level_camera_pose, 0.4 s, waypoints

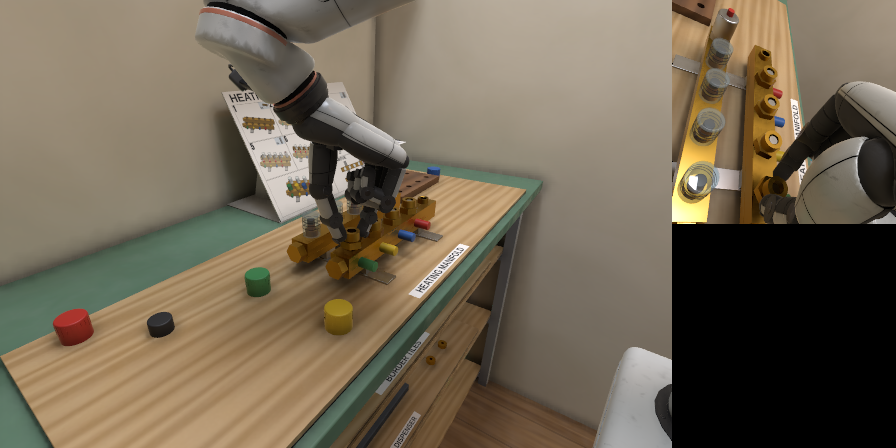R 20 224 490, -1 100 1, 88 0 47, 7, tips 22 47 176, 22 85 179, 10 64 89, -14 61 79, -31 59 72. Base. Camera 321, -1 41 91, 100 2 0
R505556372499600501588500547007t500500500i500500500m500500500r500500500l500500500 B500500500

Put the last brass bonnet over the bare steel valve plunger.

R505556372500600500594500466000t501520494i503479493r500500499l500500501
